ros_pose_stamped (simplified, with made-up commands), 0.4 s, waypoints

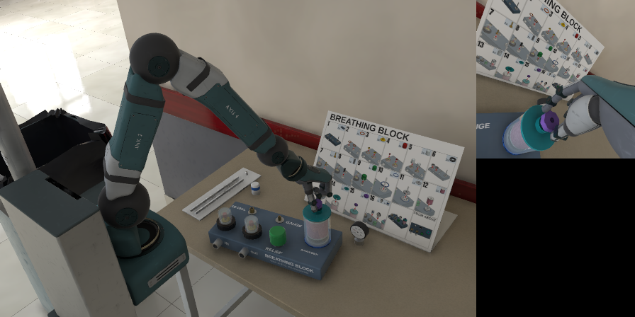R 474 -230 182, 0 -1 -100, 86 -51 0, 4, tips -3 33 125, 32 59 125, 7 44 70. Base. Camera -354 -816 996, 58 61 -54, 66 -74 -12
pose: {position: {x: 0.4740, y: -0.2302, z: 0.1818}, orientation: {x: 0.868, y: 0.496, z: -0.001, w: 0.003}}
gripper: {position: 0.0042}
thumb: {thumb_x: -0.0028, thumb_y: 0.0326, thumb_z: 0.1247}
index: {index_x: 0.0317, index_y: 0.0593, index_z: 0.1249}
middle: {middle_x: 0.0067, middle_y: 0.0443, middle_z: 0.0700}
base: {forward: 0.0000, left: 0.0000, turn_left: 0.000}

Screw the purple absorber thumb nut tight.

pose: {position: {x: 0.4744, y: -0.2302, z: 0.1820}, orientation: {x: 0.868, y: 0.496, z: -0.002, w: 0.004}}
gripper: {position: 0.0000}
thumb: {thumb_x: 0.0084, thumb_y: 0.0367, thumb_z: 0.1244}
index: {index_x: 0.0242, index_y: 0.0559, index_z: 0.1227}
middle: {middle_x: 0.0067, middle_y: 0.0443, middle_z: 0.0701}
